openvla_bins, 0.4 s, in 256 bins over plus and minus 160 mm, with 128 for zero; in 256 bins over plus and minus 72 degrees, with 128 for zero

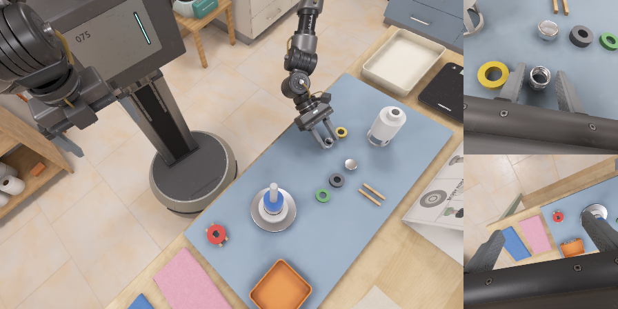R -237 -41 518, 12 45 88, 81 -56 17, 110. L 312 -43 887, 54 83 12, -81 56 -17, 42. Base. Camera 840, -12 -45 -88

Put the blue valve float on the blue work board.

128 128 128 128 128 128 255 124 119 119 128 128 128 98 128 128 128
